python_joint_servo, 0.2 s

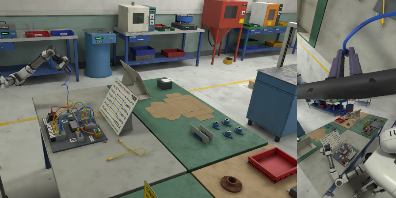R joints -75 70 53 110 -62 -101 29, 746 263 304, 55 9 -83, -58 -68 -46, 11. Torso joints 682. Base. Camera 575 -1718 1003, 36 83 -43, 93 -37 5
arm.servo_j([-1.312, 1.221, 0.923, 1.923, -1.077, -1.758, 0.513])
arm.gripper.move(0.011)
torso.move(0.682)
base.move(0.000, 0.000, 0.000)

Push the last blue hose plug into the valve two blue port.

arm.servo_j([-1.339, 1.220, 0.918, 1.950, -1.113, -1.768, 0.331])
arm.gripper.move(0.001)
torso.move(0.684)
